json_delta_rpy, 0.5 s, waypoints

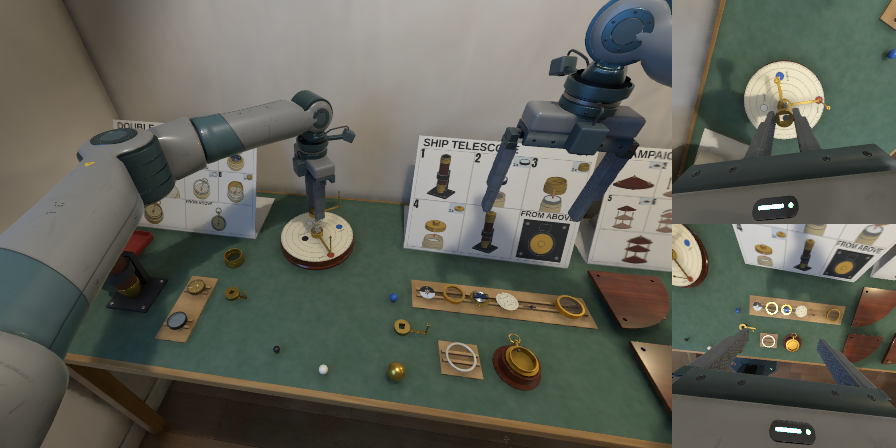R 590 -237 305, 0 0 -100, 0 -100 0, 128. L 741 171 118, 0 0 -100, -80 -60 0, 33. Base. Head 10 42. Camera 139 14 632, 73 13 -67, 17 -99 0

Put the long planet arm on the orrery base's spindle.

{"right": {"position": {"x": -0.1, "y": 0.0, "z": 0.1}}, "left": {"position": {"x": 0.2, "y": -0.9, "z": -46.0}, "rotation": {"roll": 0.0, "pitch": 0.1, "yaw": 0.5}, "grip": 0.00}, "base": {"forward": 0.0, "left": -0.1, "turn_left": 0.0}, "head": {"pan": -0.1, "tilt": 0.0}}
